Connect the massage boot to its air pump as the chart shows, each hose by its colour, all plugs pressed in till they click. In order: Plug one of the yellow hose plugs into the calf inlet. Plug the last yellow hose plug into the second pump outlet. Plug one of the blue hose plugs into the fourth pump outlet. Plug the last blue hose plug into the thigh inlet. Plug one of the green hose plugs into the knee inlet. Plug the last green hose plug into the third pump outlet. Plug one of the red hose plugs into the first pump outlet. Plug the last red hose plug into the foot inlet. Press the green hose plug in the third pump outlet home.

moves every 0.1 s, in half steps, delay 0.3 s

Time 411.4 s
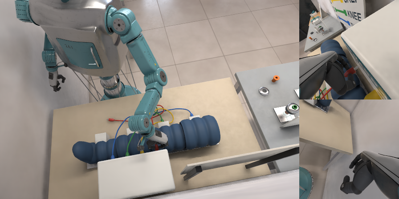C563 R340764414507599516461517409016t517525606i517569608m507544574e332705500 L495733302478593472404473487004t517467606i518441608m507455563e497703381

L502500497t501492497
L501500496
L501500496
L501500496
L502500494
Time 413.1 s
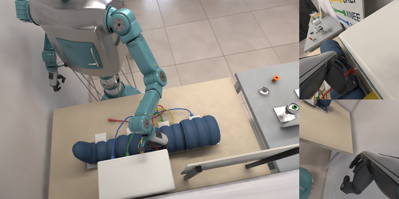C563 R340764414507599516461517409016t517525606i517569608m507544574e332705500 L496733301478593472404474487004t517467607i521441608m507455563e496703380

L500496490
L500498490500498500500
L500498490
L499498492
L500498490
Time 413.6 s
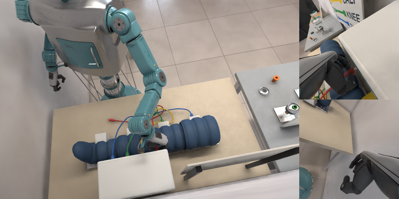C563 R340764414507599516461517409016t517525606i517569608m507544574e332705500 L495733300478593472405473486004t517467606i518441608m507455563e496702379

L501498488
L499498487
hold
hold
L500498490
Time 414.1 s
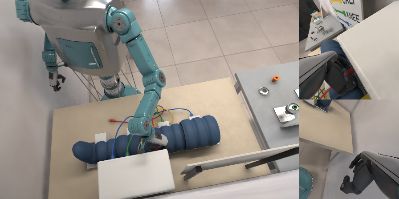C563 R340764415507599516461517409016t517525606i517569608m507544574e332705500 L495732300478593472405473485004t516467606i518441608m507455563e495702378

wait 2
Lt504482490i504520486
L501498488t505481490i505521485
L500498486498500499500
L500498486498498499500
L502498487
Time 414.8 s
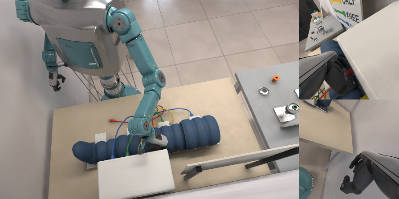C563 R340764415507599516461517409016t517525606i517569608m507544574e332705500 L495732299478593472405473485004t516467606i518441608m507455563e495702378

L503498485500498500500
L503500485
L502500487
L503500485
hold
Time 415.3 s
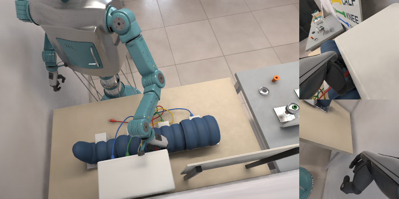C563 R340764414507599516461517409016t517525606i517569608m507544574e332705500 L495732298479594471405474484004t517467606i518441608m507455563e494701377

L504500483t504480488i505521486
L504500481
hold
hold
L504500483
hold
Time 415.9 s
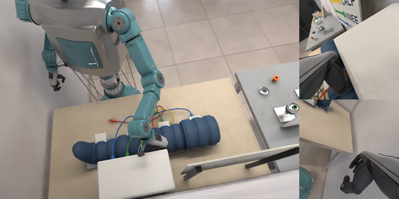C563 R340764415507599516461517409016t517525606i517569608m507544574e332705500 L496732298479594472405474483004t515467606i518441608m507455563e494701376

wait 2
L504500488
L502500494
L501500498
L499500502
L499500504500498500500
L498500506
L498502506
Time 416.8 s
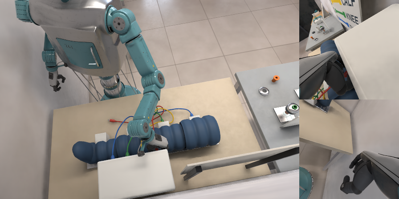C563 R340764414507599516461517409016t517525606i517569608m507544574e332705500 L496732298479593471405474484004t516467606i518441608m507455563e494701376

hold
hold
hold
hold
Lt501489495i502511494
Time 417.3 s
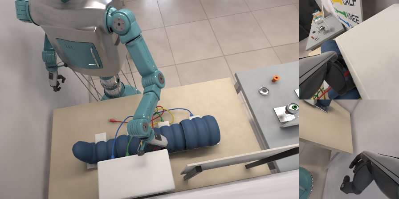C563 R340764414507599516461517409016t517525606i517569608m507544574e332705500 L495732298480593470405474483004t518467606i518441608m507455563e494701377

L500502503t499500500i500501500
Lt500501500i500499500
L500502503t500502500i500499500
Lt500502499i500499499
Lt500503499i500498499
Lt499508500i499491499m500501504
Lt499509500m500502507
Lt499505501i499495500m500502508
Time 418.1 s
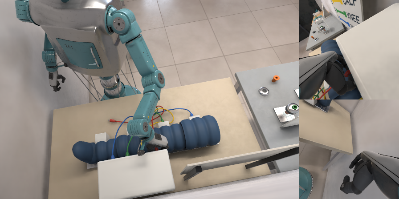C563 R340764414507599516461517409016t517525606i517569608m507544574e332705500 L495732299480593471405474483007t518469607i518439609m507455563e494701377

Lt500499500m500500506
Lm500499504
Lm500499503
hold
hold
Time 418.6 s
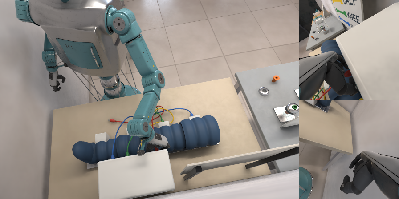C563 R340764414507599516461517409016t517525606i517569608m507544574e332705500 L495732299480593471405474483018t517478607i517431608m507457570e494702377

L499492504
L496482512500502500500
L493470524497504500500
L489462536497506500500e534496521
L482468553494510501500e572478536
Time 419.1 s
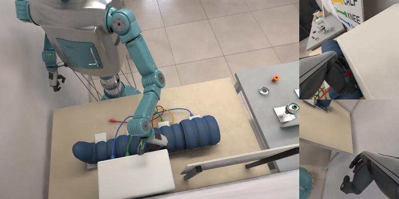C563 R340764414507599516461517409016t517525606i517569608m507544574e332705500 L495731299480593471405474483016t517475606i517431608m507456574e494702377

L474482572493514500500e582478553
L467494585492518501500e567490565
L464498585492520501500e561486566
L464502582493522503500e564472562
L463506579493524503500e554470555
